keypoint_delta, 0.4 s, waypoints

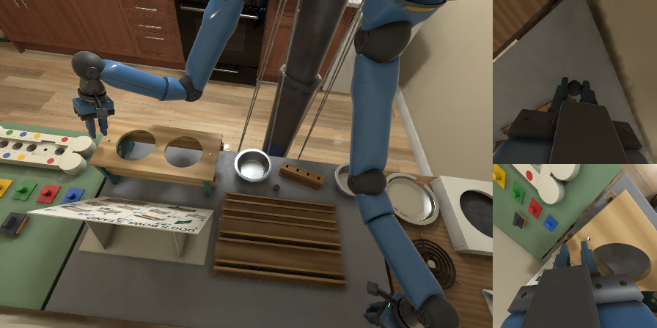R -448 626 477, -24 93 -28, 65 37 67, 24. L 433 761 -38, -6 100 -4, -75 -7 -65, 26. Base. Camera 833, 7 86 51, 100 -8 0

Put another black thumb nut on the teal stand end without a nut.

R500500501 L505424516475489496432493464 B500500500
